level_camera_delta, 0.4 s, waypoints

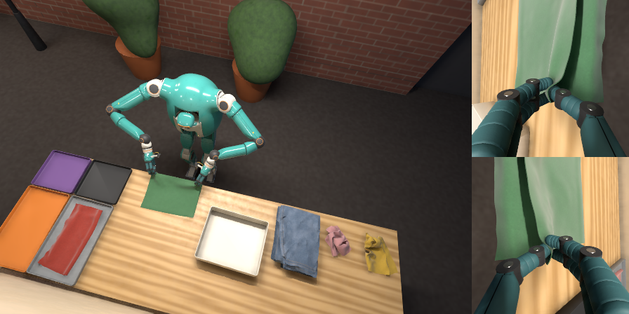R -472 1609 750, 19 69 -70, -17 -68 -72, 0, tips 0 -5 146, 12 1 145, -12 7 148. L -170 1610 680, -48 69 -54, 17 68 72, 0, tips 0 4 146, 12 -4 147, -12 -5 147. Base. Camera 2483, 5 87 48, 100 -5 0

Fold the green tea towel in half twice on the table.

R506531526501500500501t500528482i500482489m500476487 L507530526501500500500t500472482i500521489m500523488 B500500500
